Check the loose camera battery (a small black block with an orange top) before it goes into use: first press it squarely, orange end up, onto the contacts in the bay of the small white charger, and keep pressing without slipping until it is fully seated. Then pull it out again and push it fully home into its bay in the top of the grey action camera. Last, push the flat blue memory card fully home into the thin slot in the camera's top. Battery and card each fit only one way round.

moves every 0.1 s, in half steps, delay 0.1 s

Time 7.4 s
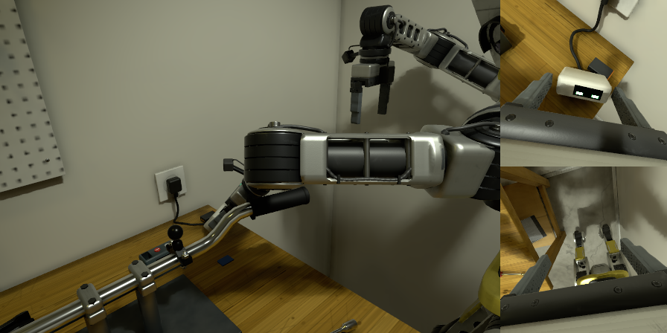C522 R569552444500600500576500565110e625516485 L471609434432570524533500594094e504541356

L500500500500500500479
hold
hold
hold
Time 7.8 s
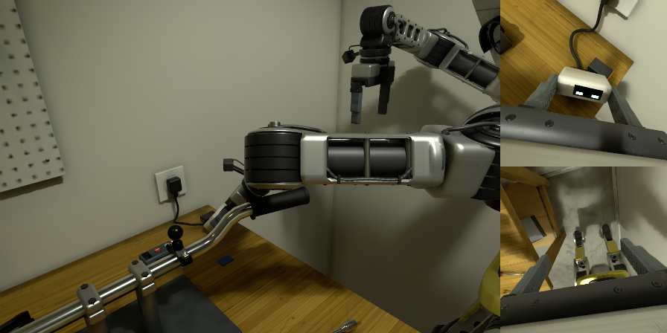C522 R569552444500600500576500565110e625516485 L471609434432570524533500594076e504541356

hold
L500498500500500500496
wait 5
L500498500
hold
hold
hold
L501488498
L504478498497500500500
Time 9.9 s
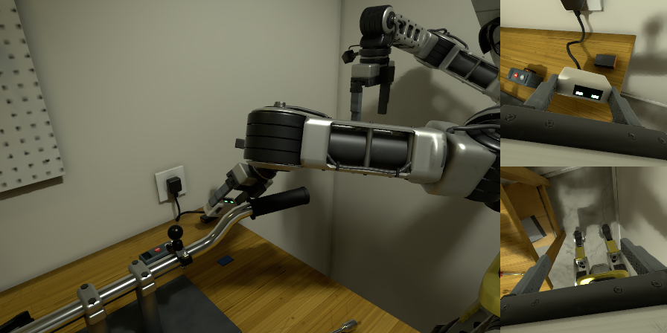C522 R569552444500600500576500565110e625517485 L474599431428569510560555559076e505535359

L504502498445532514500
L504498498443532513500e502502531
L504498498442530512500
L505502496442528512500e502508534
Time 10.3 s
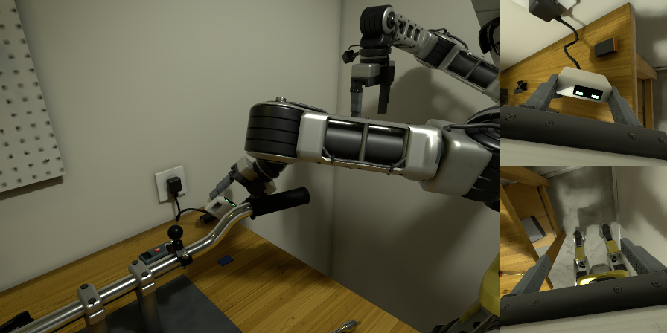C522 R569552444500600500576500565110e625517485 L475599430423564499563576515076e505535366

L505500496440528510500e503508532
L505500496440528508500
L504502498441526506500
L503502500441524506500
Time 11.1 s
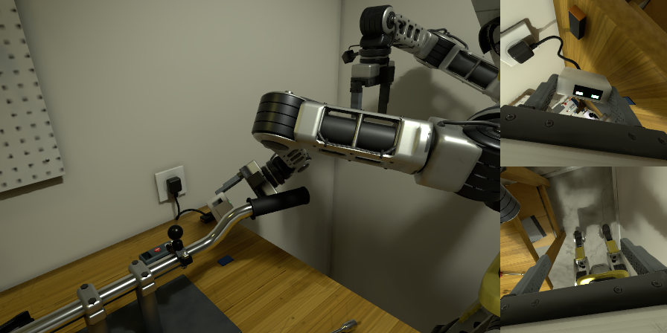C522 R569552444500600500576500565110e625517485 L476601429414547479546553429076e509534383

L504516498438522496500
L504520501439524495500
L503524502444522496500
L503528502454518495500e506526519
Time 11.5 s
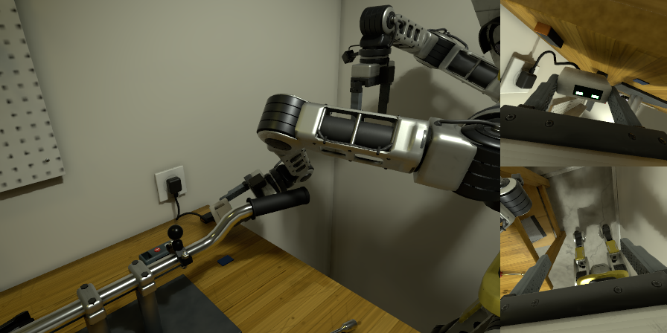C522 R569552444500600500576500565110e625516485 L477605429411538474533515407076e512537390

L503528500472512497500e500530507
L501526498e499522502
L503516500498500499500e500512503
hold
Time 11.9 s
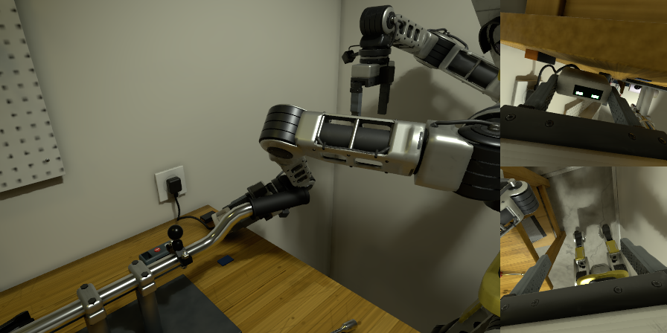C522 R569552444500600500576500565110e625517485 L477610429410536474529503404076e512543391

hold
hold
hold
L496504499498510499500e492504484
L490508497498518499500e486510472
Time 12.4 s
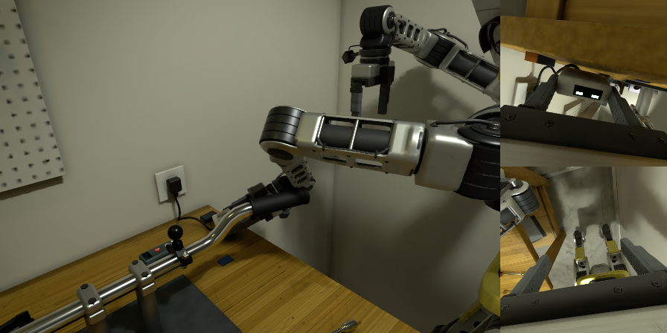C522 R569552444500600500576500565110e625517485 L477610429410536475528503404076e511543390

L495514496500514500500e488516476
L503518500e496514492
L506518502e502512507
L505516504
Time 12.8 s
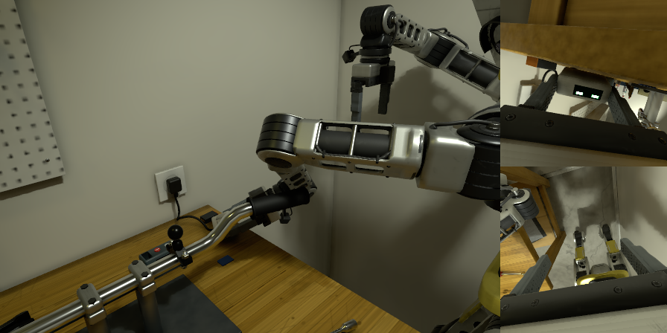C522 R569552444500600500576500565110e625517485 L476613429408535482520502402076e510546388

L504512501
L504512501
hold
L501506498501500496514
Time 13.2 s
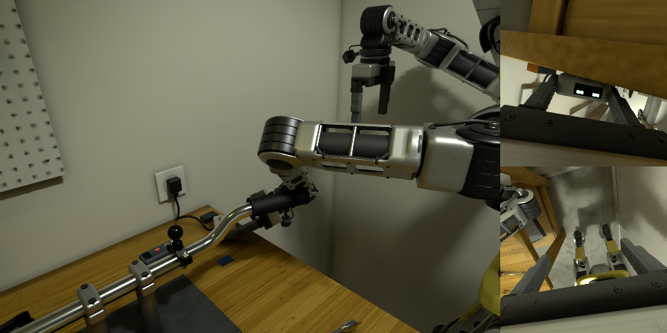C522 R569552444500600500576500565110e625516485 L477615429408535482520502402076e510547388

hold
hold
hold
hold
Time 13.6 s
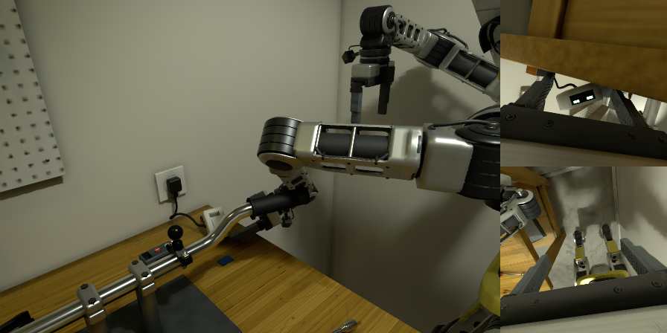C522 R569552444500600500576500565110e625516485 L477615429409536482520502402090e510547388

hold
L503476502
L505452504507498498500
L506446505528490489500
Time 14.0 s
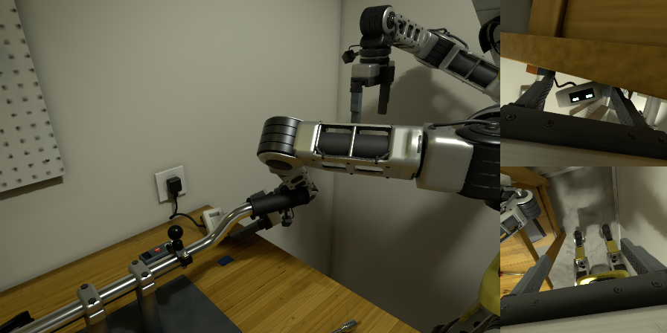C522 R569552444500600500576500565110e625516485 L477612429409537482520503402090e510543386

L505452504550482480500
L502462501559478474500
L498472499557474473500
L494482498556472472500e488492439
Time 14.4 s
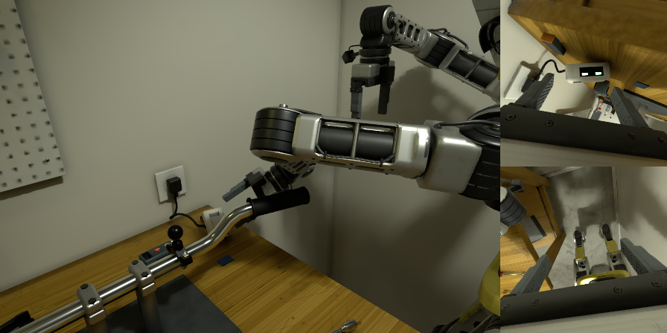C522 R569552444500600500576500565110e625516485 L478602429418556487536532412090e506539373

L494486498553470472500e491492441
L494490495551466471500
L494490495548464469488
L494492495547462467500
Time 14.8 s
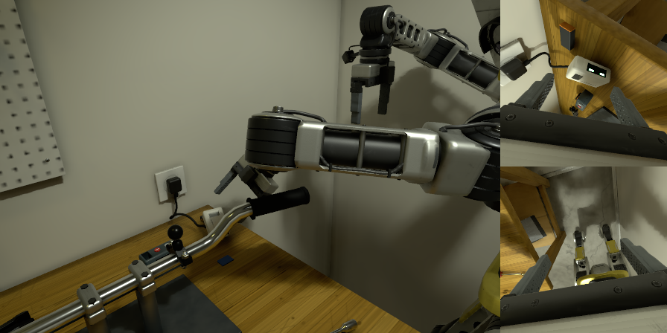C522 R569552444500600500576500565110e625517485 L477599429434575496563551441090e504539361

L495494494545460466500
L493498492541458465500
L492500491537456463500
L490502490533456462500
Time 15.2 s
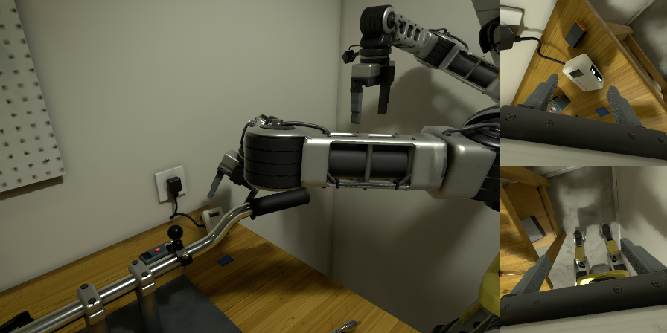C522 R569552444500600500576500565110e625517485 L476598427456589505587544481078e504541352

L488504489531454461500
L487506490530454460500e502504477
L486506489524454461500
L484506491519460467500
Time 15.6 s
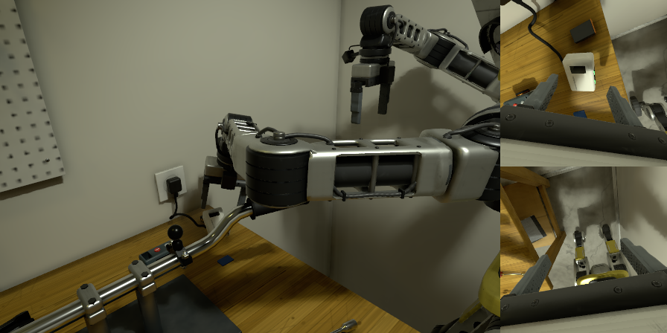C522 R569552444500600500576500565110e625516485 L473599425480597516596517521078e504543347

L484510491513472475500
L490506493506486485500
L497502498
hold
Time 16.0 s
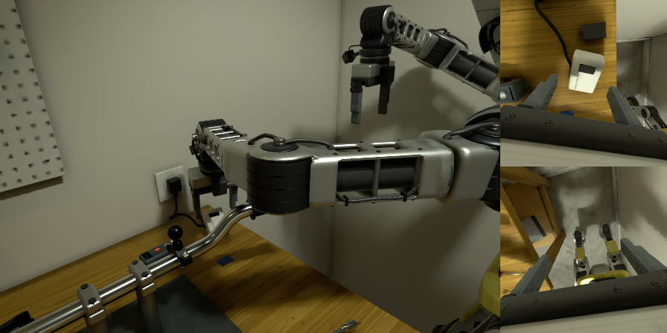C522 R569552444500600500576500565110e625516485 L470600424492597521592499538078e504544346

hold
hold
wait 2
L500502500
hold
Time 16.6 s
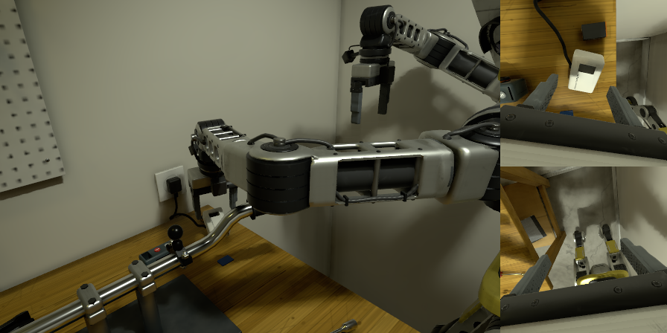C522 R569552444500600500576500565110e625516485 L470601424492597521592499538078e504544346

hold
hold
R480508497498494506495e498500499 L502514501498498499494
R459516495496488515500e497498498 L502528501496498499500
R448526493496482522500e494508501 L500534503496500499500
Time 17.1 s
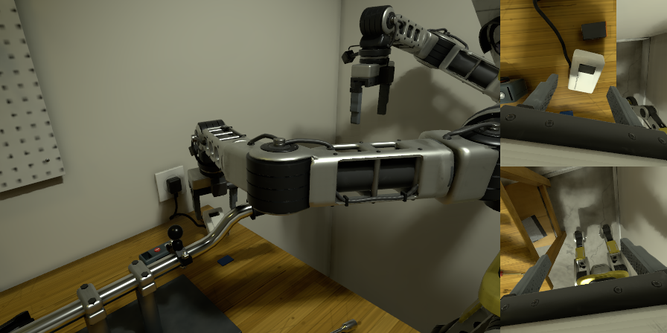C522 R566553444497600499574503567105e625516485 L471603424493598520592499539072e504545347

R444532491497478525500 L502532504497500500496
R444540491497476528500 L502532504498500499500
R444542491497476528500 L499528504
R449544492499478529500 L499518502
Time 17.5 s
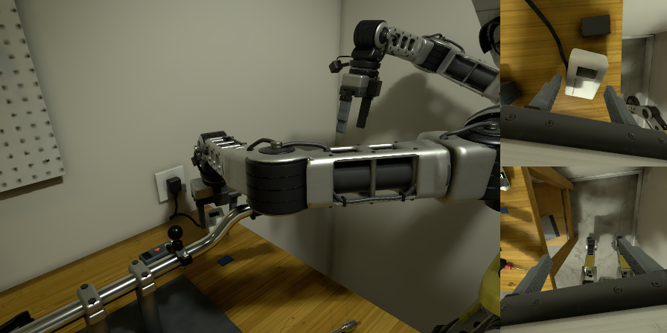C522 R554560442479598495561517578105e623523487 L471610425493598518592499539068e504547349

R450542490499478529500 L500506500500500500479
R453542490500478530500
R452544491501478528500
R454546491503480530500
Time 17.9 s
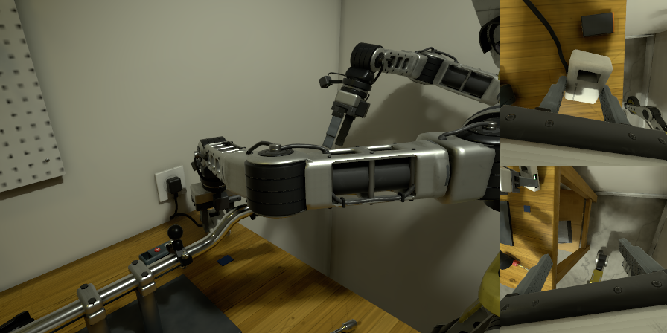C522 R544570440460591489542529586105e622532489 L471611425493598518592499539051e504547349

R456544492503480530500 L500498500500500500494
R457544491506480529500
R456542492507482530500
R456542489507482530500 L503498500496502499500
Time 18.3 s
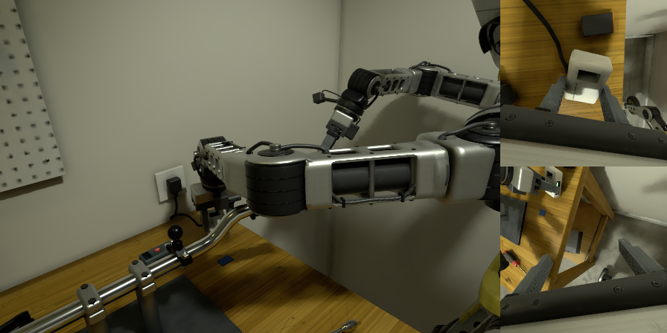C522 R534579438444581485522532592105e621541491 L471611425493598518592499539051e504547349

R454540491507482530500 L508494499490502497500
R453540493507484530500 L513496500484504495500
R454540495509484532500 L514498501480506493500
R454542495509484532500 L519500501476506492500
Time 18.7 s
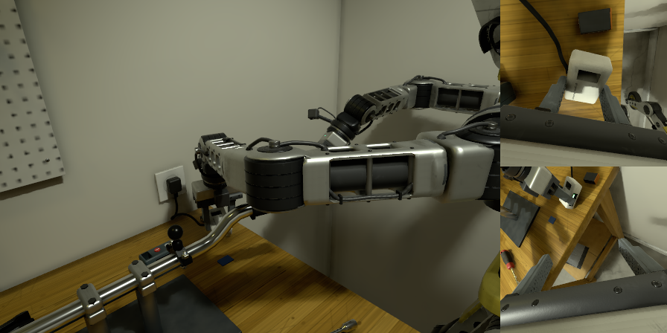C522 R524588436429568481502530595105e620551490 L473611425496599510593500536051e504547355

R455544494509486532500 L521502498473506493500
R456544492512488531500 L523504499473508493500
R457544491513490532500 L521506498474508491500
R457542491513490532500 L520510500474506491500
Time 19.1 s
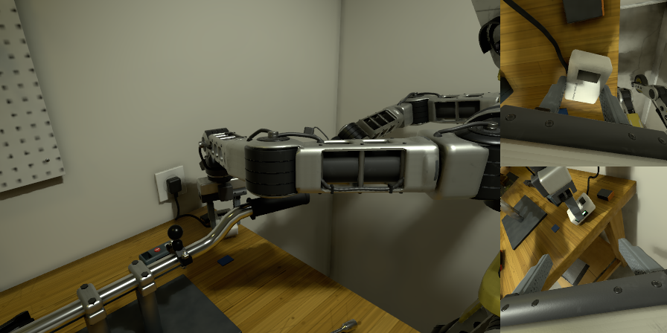C522 R514597435417552477486520597105e619564487 L477611425502600491595501531051e504546365

R453540490512490531500 L520510500474506491500
R446538490513490532500e493588450 L517510500479506492500
R444538488513492532500e490594436 L516510499485504494500
R447532491509496524500e486568438 L511508498490502497500
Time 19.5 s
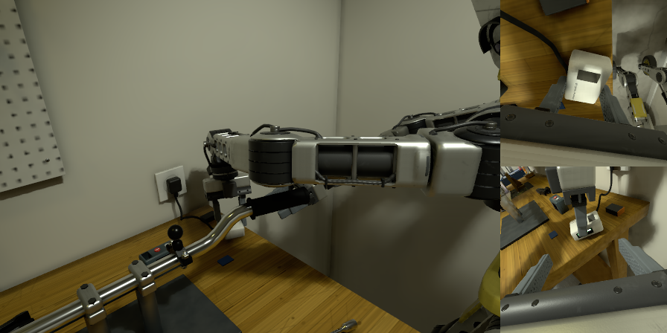C522 R503606432409533474475506597105e617581477 L480613425507597475596500527051e505548374

R456520495505500514500e481538449 L506506499
R474508498
R490502500
R498500503500500500500
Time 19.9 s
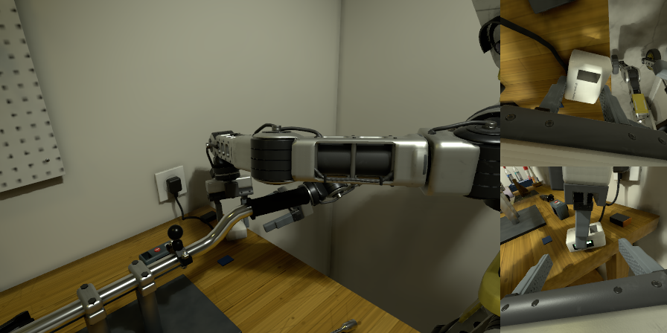C522 R496610431407526474473500596105e614586470 L481614425507596472596501527051e506548375

hold
hold
R484504498500500500497 L501504498
R469510495500500500507
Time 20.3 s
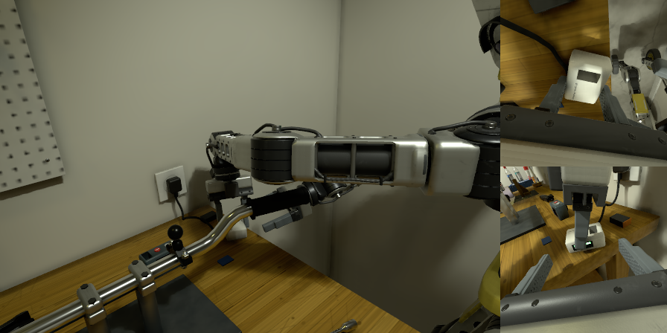C522 R495610431407526474473500596105e613585469 L481614425507596472596501527051e506548375

R463512493502500501514
R468514493500500500494
R470512493
R475508494
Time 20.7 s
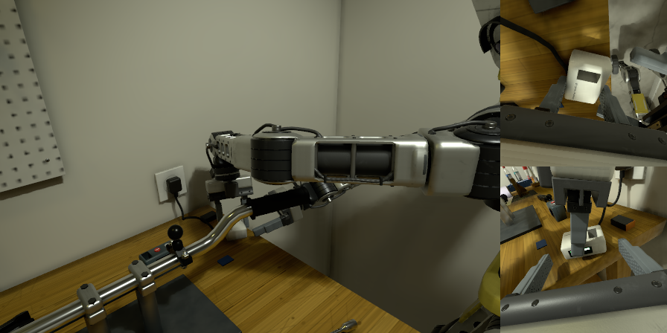C522 R488613430407526474473500596096e606582462 L481614425507596472596501527051e506548375

R478504493
R482504491
R489504494
hold
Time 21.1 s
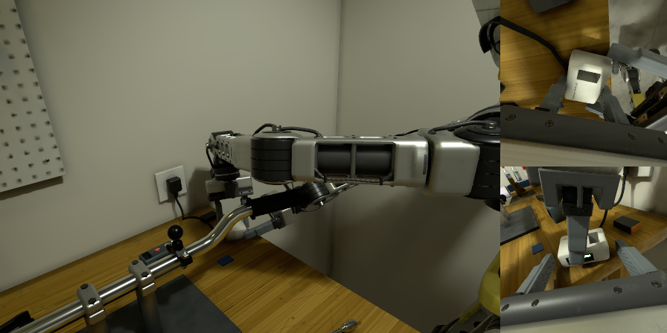C522 R483614428407526474473500596096e602580457 L481614425507596472596501527051e506548375

hold
R500498500500500500472
hold
R500500500
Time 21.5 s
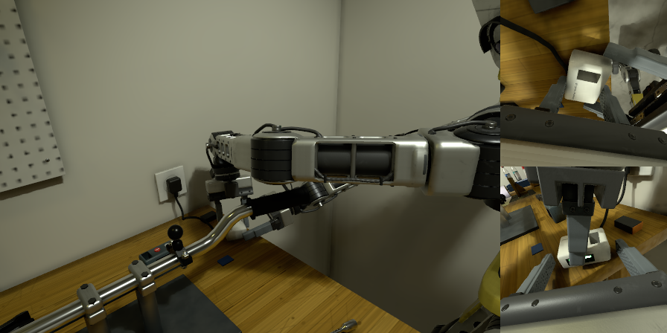C522 R483614428407526474473500596078e602580457 L481614425507596472596501527051e506548375

hold
hold
hold
R500500500500500500490
hold
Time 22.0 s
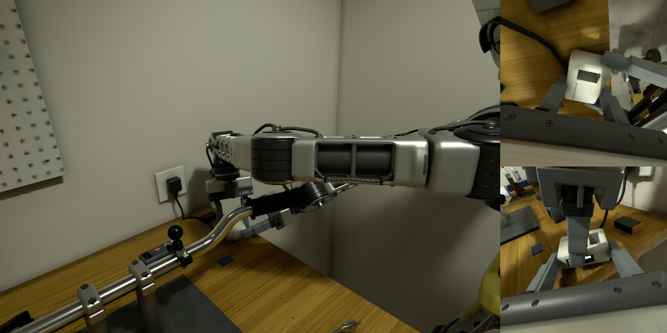C522 R483614428407526474473500596075e602580457 L481614425507596472596501527051e506548375

hold
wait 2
L501506498501500498515
hold
R500502497500500500500 L500502500
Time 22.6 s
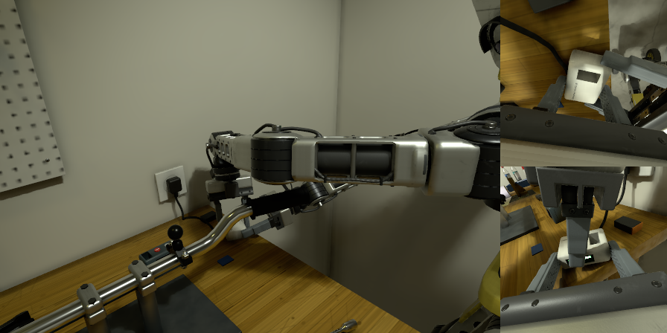C522 R483614428407526474473500596075e602580457 L482615424508596472596500526066e506548375

L500498503500500500500
L500494503
L498486503
L497472508
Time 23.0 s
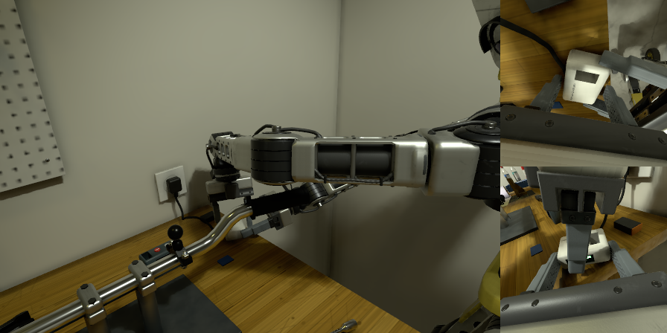C522 R483614428407525474474500596075e602580457 L482614425508596472596500526066e506548375

L495456514
L488454523499506502500
L478466533498516506500
L474478538496524509479
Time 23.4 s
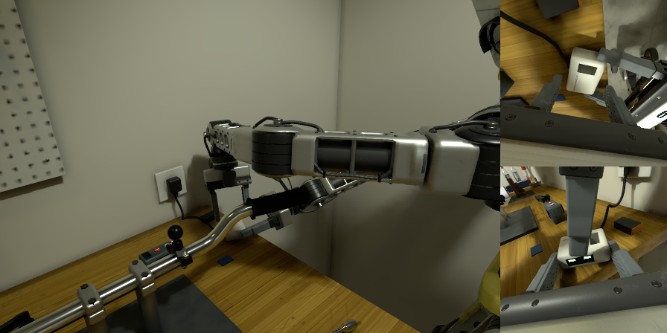C522 R483614428407525475474500596075e602580457 L479606429506596471597501523066e508545381

L478486533493530512500
L483492527490534513500
L483496522490534513500
L485498524489534512500
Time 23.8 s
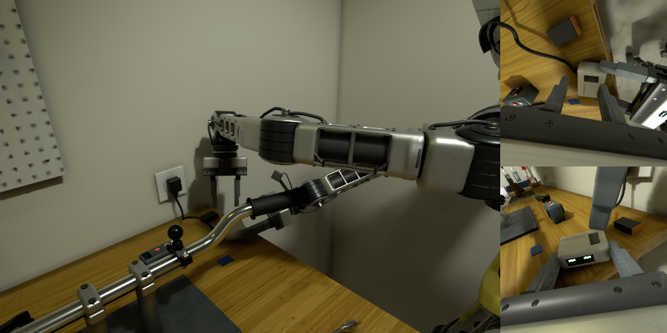C522 R483614428407525475474500596075e602580457 L475603435491594466600510501045e511544390

L485498524489534512500
L485500524487534510500
L485500521486532509500
L487502520484532511500
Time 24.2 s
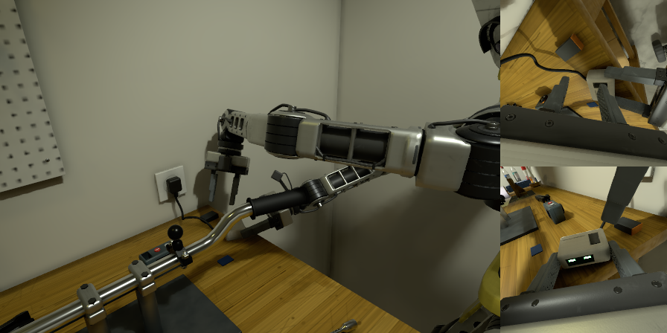C522 R483614428407525475474500596075e602580457 L472602440475589462595516475045e515544396

L489502522484530511500e519498531
L490504520483530510500
L492502521480530510500
L493506520478530509500
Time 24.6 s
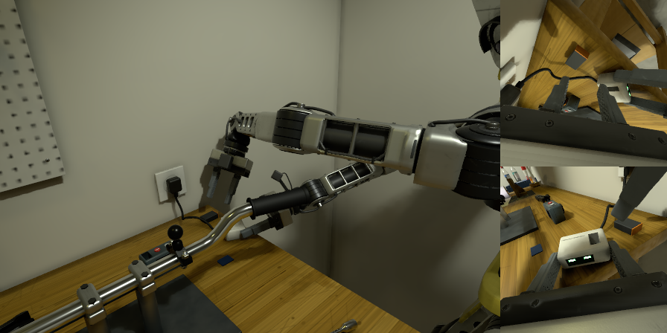C522 R483614428407525474474500596075e602580457 L469603445460582459586518452045e519545402

L494504518478528509500
L494506515477528508500
L494510515476526509500
L496514515474526508500
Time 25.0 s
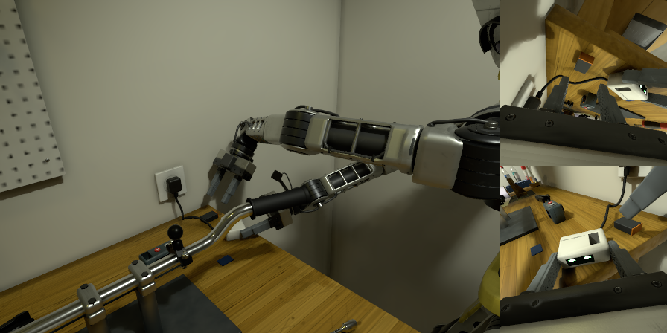C522 R483614428407525474474500596075e602580457 L468604448446572456572513432045e524549408

L498516513474524508500
L501520508475520507500
L504526505481516506500
L505522504488512503500
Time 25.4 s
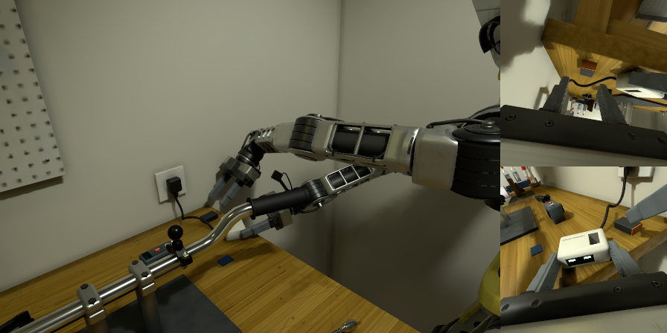C522 R483614428407525474474500596075e602580457 L468608451435560453560502420045e528554412

L503512500
hold
hold
hold
